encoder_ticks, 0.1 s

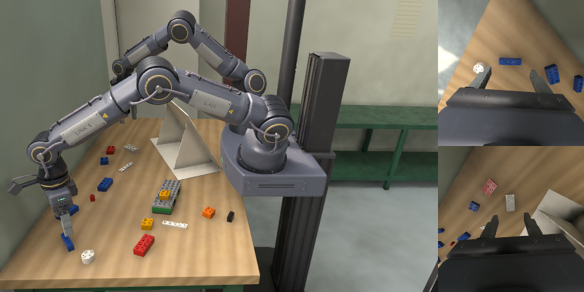R joints -21 57 -48 75 22 57 18, 572 -270 957, 0 -1 -100, -63 -78 1, 56. L joints 7 65 -13 53 -8 59 26, 630 320 880, 0 -1 -100, 56 -83 0, 85. Torso joints 592. Base. Camera 272 997 1439, -7 -90 -43, -100 6 4
1815,2694,1499,2906,2302,2698,2247,56,2124,2783,1895,2654,1951,2718,2348,85,592,0,0,2048

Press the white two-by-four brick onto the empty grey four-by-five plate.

1820,2702,1504,2912,2311,2682,2255,56,2125,2792,1889,2642,1957,2717,2373,85,592,0,0,2048
